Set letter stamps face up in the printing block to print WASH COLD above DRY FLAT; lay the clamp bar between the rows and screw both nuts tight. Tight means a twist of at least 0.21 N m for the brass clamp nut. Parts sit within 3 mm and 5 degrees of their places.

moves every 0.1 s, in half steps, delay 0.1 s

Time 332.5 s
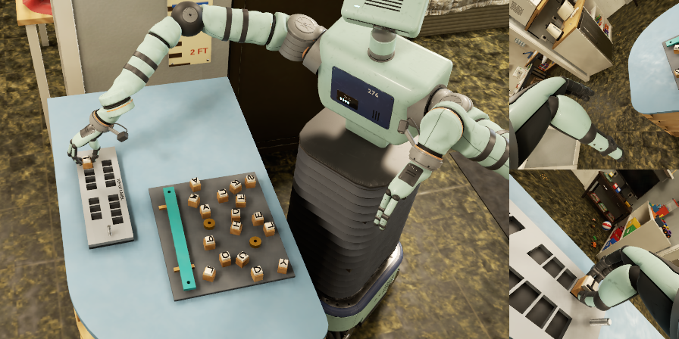C546 R410817551500600499405500469020t514523604i518555605m504556605e474738610 L590744460500600500561500579081t513510603i518411604m503410605e671733478

hold
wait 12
R503500503
hold
R503498501
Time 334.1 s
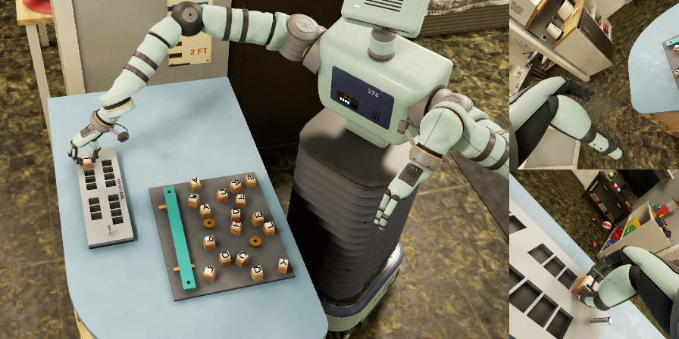C546 R410818551500600499405500469020t514523604i518555605m504556605e474738610 L590744460500600501561500579081t513510603i518411604m503410605e671733478

hold
Rt501519493m500494498
R503496503
R503498503
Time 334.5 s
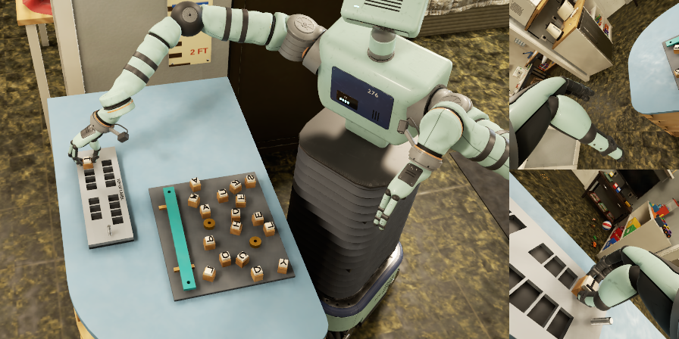C546 R410818551500600499405500469020t514523604i518555605m504556605e474738610 L590744460500600501561500579081t513510603i518411604m503410605e671733478

hold
R503500501
hold
hold
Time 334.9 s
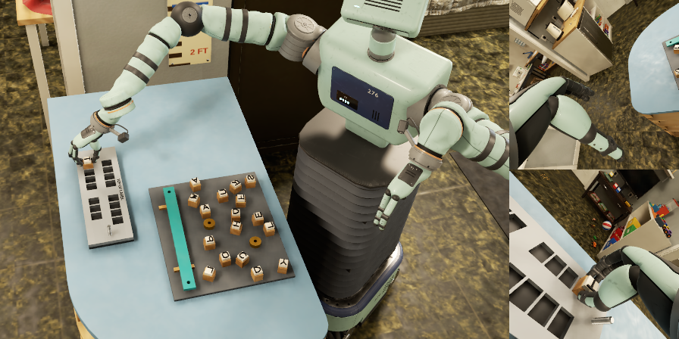C546 R410818551500600499405500469020t514523604i518555605m504556605e474739611 L590744460500600501561500579081t513510603i518411604m503410605e671733478

R503498501
hold
R503498501
R503500501
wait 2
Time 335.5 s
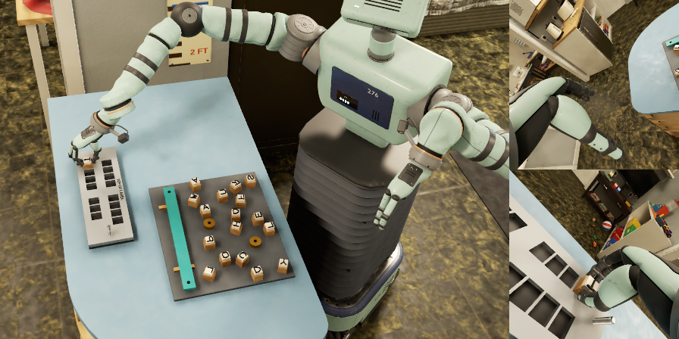C546 R410819551500600499405500469020t513523604i518555605m504556605e474739610 L590744460500600501561500579081t513510603i518411604m503410605e671733478

R503498503
hold
R503498501
hold
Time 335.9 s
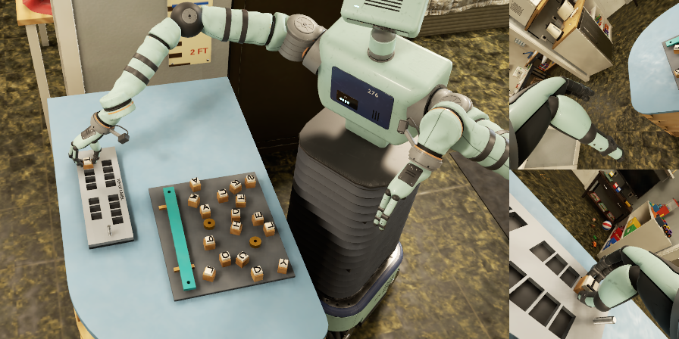C546 R410819551500600499405500469020t514523604i518555605m504556605e474739610 L590744460500600501561500579081t513510603i518411604m503410605e671733478

R503498501
hold
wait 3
R503498503
hold
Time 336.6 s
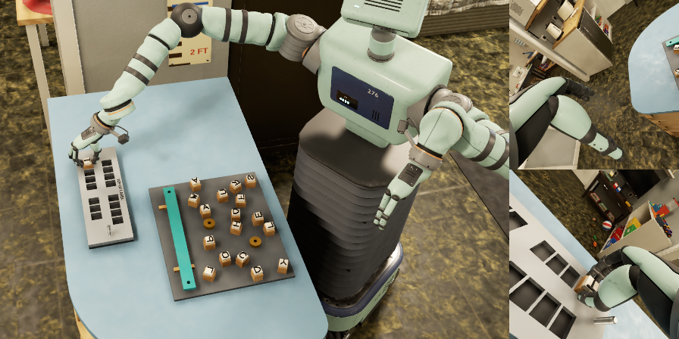C546 R410819551500600499405500469020t513523604i518555605m504556605e474739610 L590744460500600501561500579081t513510603i518411604m503410605e671733478

R505500503
hold
R503496501
Rt500518495
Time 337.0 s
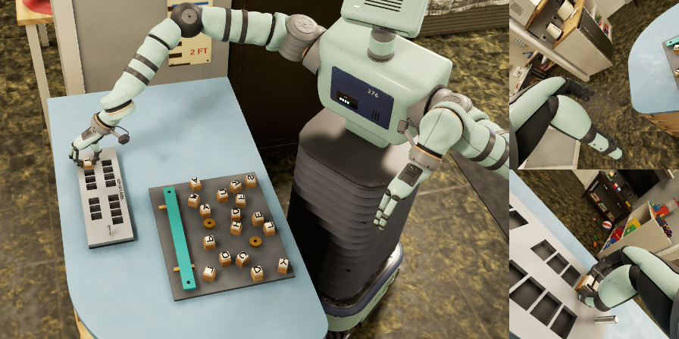C546 R410820551500600499405500469020t513523604i518556605m504556605e474739610 L590744460500600501561500579081t513510603i518411604m503410605e671733478

hold
hold
hold
hold
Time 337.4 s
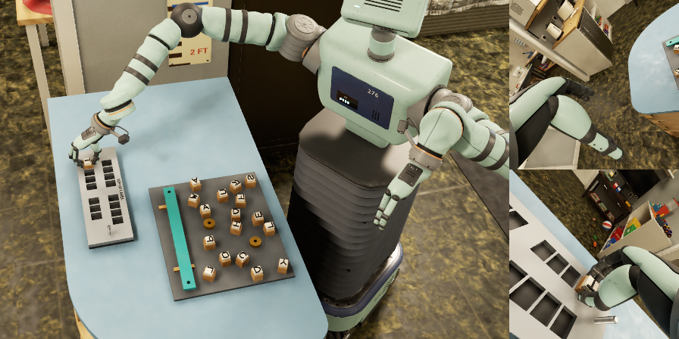C546 R410819551500600499405500469020t513523604i518556605m504556605e474739610 L590744460500600501561500579081t513510603i518411604m503410605e671733478

Rt501517495i499489497m500494498
Rt500508498i500495499m500497499
Rt500499500i500501500m500501500
hold
Rt500498500i500502500m500502500
Rt500498500i500502500m500502500
Rm500502500
hold
Rt500499500
R503492501
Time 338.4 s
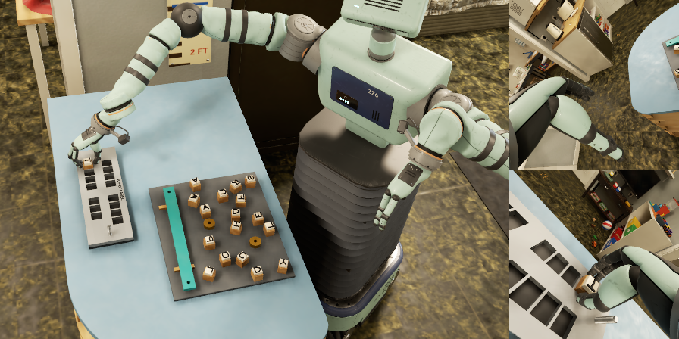C546 R410820551500600499405500469027t513520604i518559605m504560605e474739610 L590744460500600501561500579081t513510603i518411604m503410605e671733478

R503486501
R503480501
R501474502
R503470501
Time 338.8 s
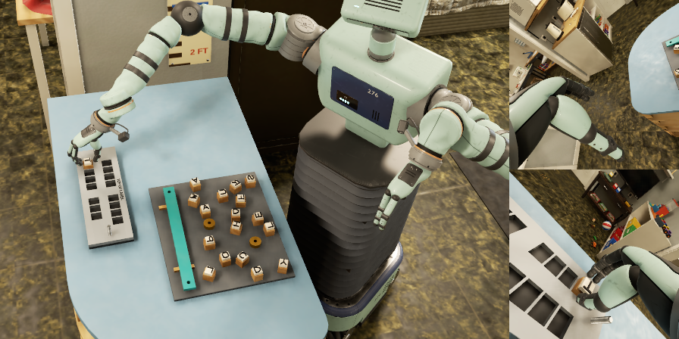C546 R410817551500600499405500469028t513519604i518559605m504560605e474738611 L590744460500600501561500579081t513510603i518411604m503410605e671733478

R503466501i500501500
R503474501
hold
hold
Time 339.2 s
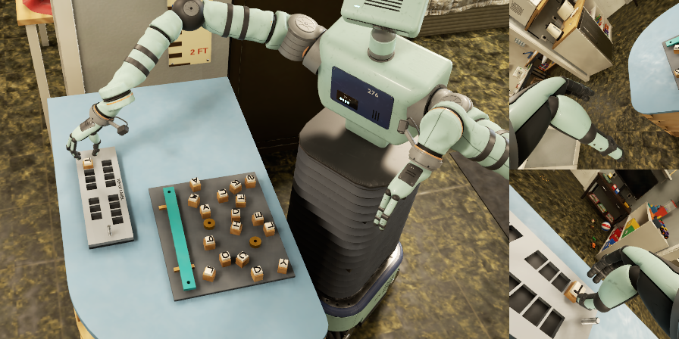C546 R410811551500600499405500469028t513519604i518560605m504560605e474735612 L590744460500600501561500579081t513510603i518411604m503410605e671733478

R508484499
R516468499
R529456497500498500500
R543452497500496500500
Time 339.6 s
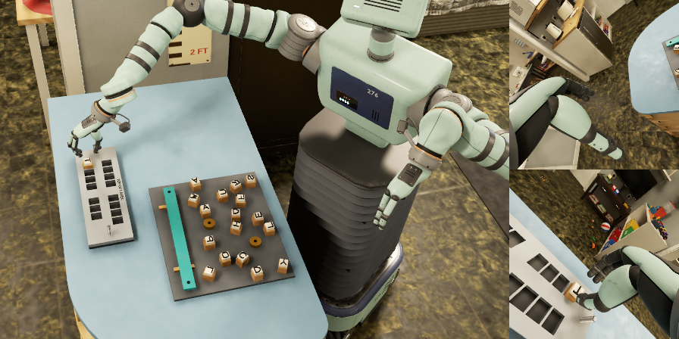C546 R412807550500600499405500469028t513519604i518560605m504560605e475733614 L589744460500600501561500579081t513510603i518411604m503410605e671733478

R563464493500494500500
R577480490499492498500
R584492492501490497500
R586498494501488497500
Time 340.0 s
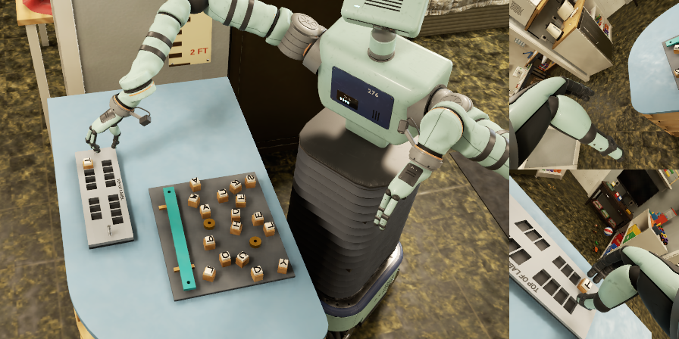C546 R427801548500600499407499464028t513519604i518560605m504560605e477727620 L590744460500600501561500579081t513510603i518411604m503410605e671733478

R588498493499488498500e502498518
R587498491500490500500t500499500
R586498494502490499500
R588500493501488497500
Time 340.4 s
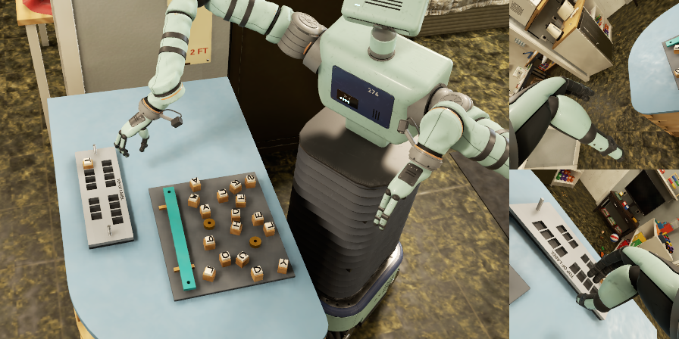C546 R446801546499600499410499456029t513519604i518560605m504560605e478725624 L590744460500600501561500579081t513510603i518411604m503410605e671732478

R588500493499488498500
R586498494499488498500
R584498494501488497500
R586498494501490497500
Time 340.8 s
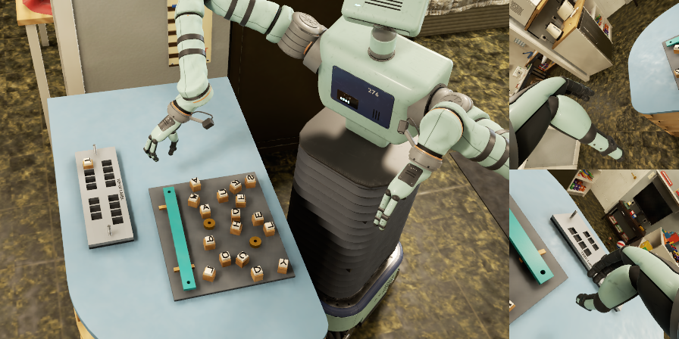C546 R465801545500600499414500448029t513518604i518560605m504560605e478724625 L590744460500600501561500579081t513510603i518411604m503410605e671732478

R586498494499490498500
R586498492500488500500
R585498490500488500500e505486456
R583498490499490498500
